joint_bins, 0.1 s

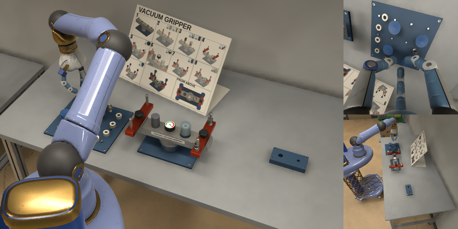R joints -143 -61 -112 84 -59 84 -6, 559 -19 140, -14 -12 -98, 72 67 -18, 21, tips 0 -19 147, 17 9 147, -16 9 146. Torso joints 569. Base. Camera -682 -165 1145, 72 -10 -68, -13 -99 1

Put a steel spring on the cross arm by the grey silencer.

119 122 125 122 125 126 131 38 128 128 128 128 128 128 128 128 128 128 128 128 128
